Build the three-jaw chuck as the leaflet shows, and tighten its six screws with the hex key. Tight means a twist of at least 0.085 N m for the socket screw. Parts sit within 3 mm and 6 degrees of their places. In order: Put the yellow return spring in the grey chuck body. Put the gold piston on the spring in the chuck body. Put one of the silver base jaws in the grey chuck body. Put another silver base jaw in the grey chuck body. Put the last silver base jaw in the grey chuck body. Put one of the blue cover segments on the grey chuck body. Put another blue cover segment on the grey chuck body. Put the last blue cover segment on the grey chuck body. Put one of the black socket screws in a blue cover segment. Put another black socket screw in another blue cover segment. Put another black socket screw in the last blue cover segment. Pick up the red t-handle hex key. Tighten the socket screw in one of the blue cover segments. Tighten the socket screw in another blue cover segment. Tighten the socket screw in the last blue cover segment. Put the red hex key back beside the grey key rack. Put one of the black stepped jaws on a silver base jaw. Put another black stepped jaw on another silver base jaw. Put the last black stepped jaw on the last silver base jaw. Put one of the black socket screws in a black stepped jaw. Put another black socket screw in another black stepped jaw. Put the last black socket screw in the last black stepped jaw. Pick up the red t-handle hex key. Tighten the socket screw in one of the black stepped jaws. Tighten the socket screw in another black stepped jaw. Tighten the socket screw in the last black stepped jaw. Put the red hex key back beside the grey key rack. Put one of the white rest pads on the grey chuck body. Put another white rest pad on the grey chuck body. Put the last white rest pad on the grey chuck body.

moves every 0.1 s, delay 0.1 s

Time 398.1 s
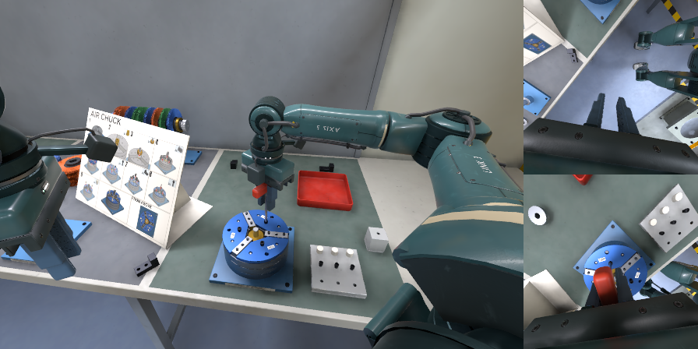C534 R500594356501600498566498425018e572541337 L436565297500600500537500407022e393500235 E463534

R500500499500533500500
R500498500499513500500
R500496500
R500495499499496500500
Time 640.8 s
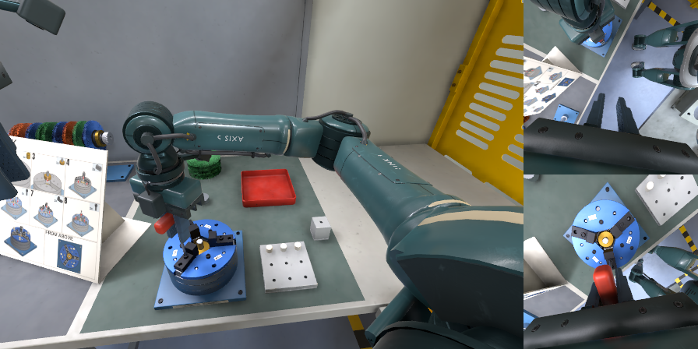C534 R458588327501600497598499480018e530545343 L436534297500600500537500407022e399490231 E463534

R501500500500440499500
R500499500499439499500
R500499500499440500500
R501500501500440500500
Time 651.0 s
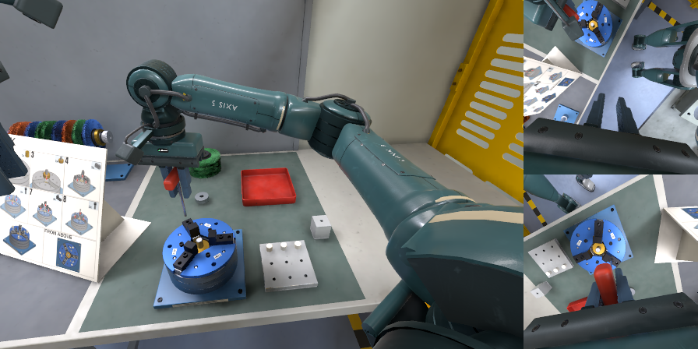C534 R456577346500600501400500502018e529539343 L436533297500600500537500407022e400490232 E463534

R500505506500471500500
R499507504500478499500
R499508502500487500500
R500506501501494500500
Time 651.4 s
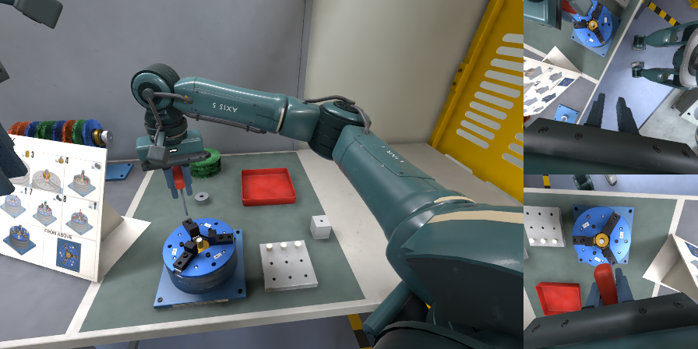C534 R455579348500600501408500461018e529540343 L436533297500600500537500407022e400490231 E463534

hold
R500500500500500500500
hold
Re500496500 Le498494500
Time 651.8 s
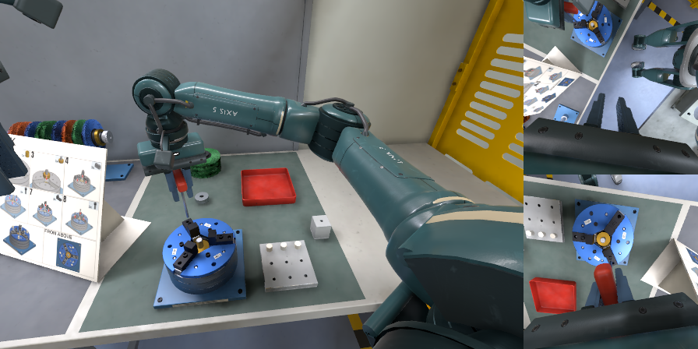C534 R455581348500600501410500456018e529540343 L436533297500600500537500407022e400490231 E463534

R500504500
R501508500499501499500
R501511500
R500508500
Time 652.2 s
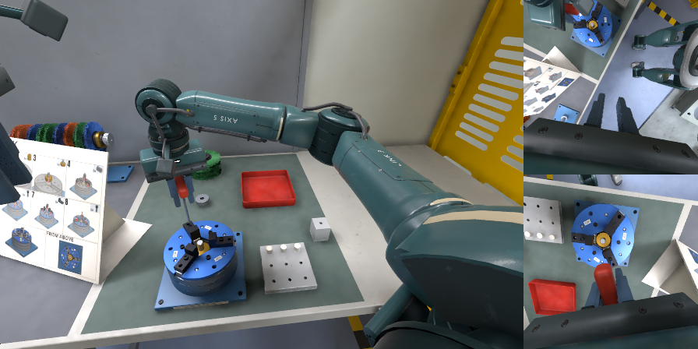C534 R456585348501600500410501457018e529542343 L436535297500600500537500407022e399490232 E463534

R500509499500500499500
R500508499
R500505500
R500502500
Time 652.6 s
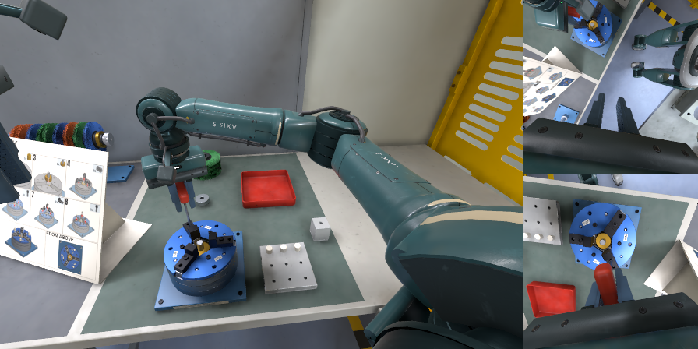C534 R456589348502600500410502457018e529544343 L436535297500600500537500407022e399490232 E463534

hold
hold
R500501500500523500500
R500501500500547500500
R500501500500557500500
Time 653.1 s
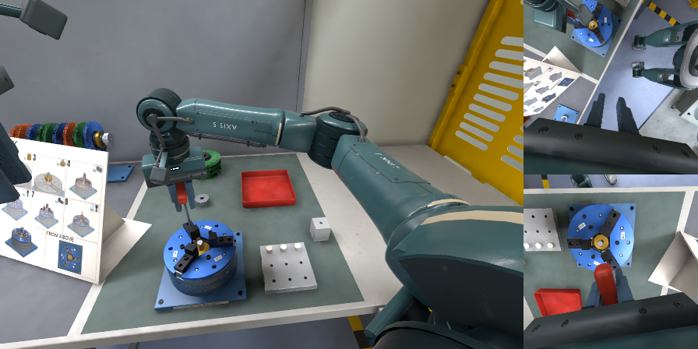C534 R456589348502600500403502477018e529544343 L436535297500600500537500407022e399490232 E463534

R500501499500558500500
R500501499500558500500
R499501499500559500500
R499501500500558500500
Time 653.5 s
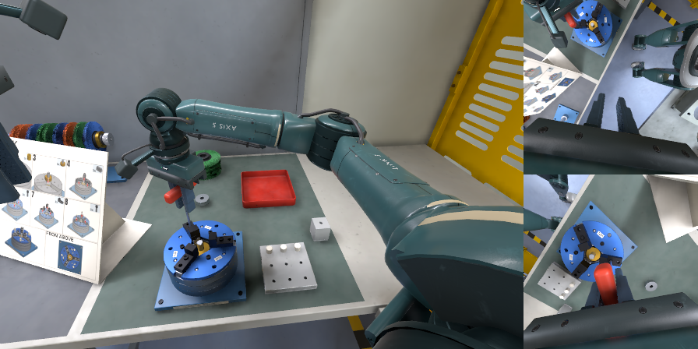C534 R456589348502600500425502566018e528545343 L436535297500600500537500407022e399490232 E463534

R499501500500558500500
R499501500500559500500
R499501500500558500500
R499501500500558500500
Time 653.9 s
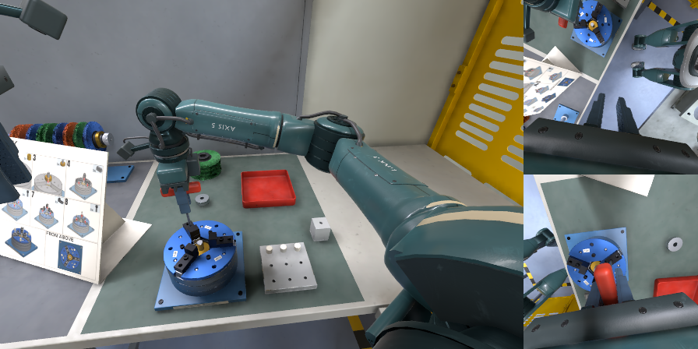C534 R456589348503600498489502599018e528546343 L436535297500600500537500407022e399490232 E463534

R499501500500558500500
R499501500501559500500
R499501500501558500500
R499501500501557500500
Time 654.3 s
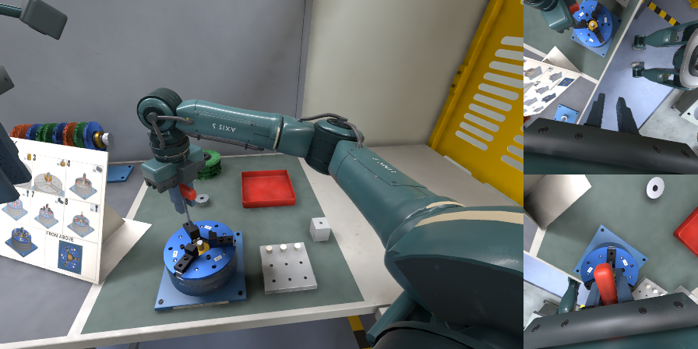C534 R456589348502600498567500575018e528547343 L436535297500600500537500407022e399490232 E463534

R499501501500558500500
R499501501500558500500
R499500501500558500500
R499500501501558500500
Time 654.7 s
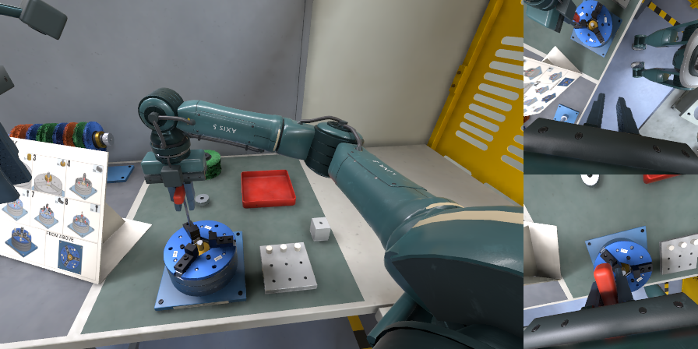C534 R455589348501600497599499489018e528548343 L436535297500600500537500407022e399490232 E463534

R499500501501558500500
R500500501501559500500
R500500501501554500500
R500499500500535500500
